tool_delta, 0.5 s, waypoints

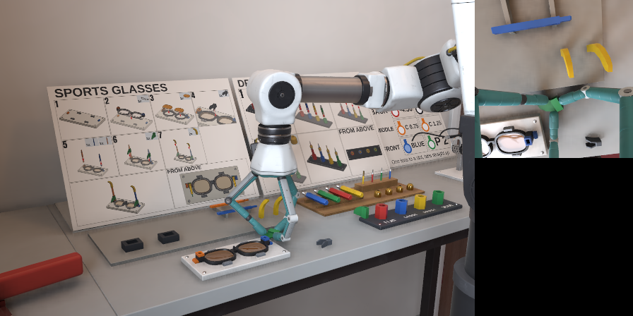R 66 389 868, 0 100 0, 99 0 -15, 20, tips 0 -16 167, 14 8 168, -15 9 167. Camera 369, 0 24 97, 100 0 0

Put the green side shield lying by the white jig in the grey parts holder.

R500500485500500500484t500503498i499498498m504498499
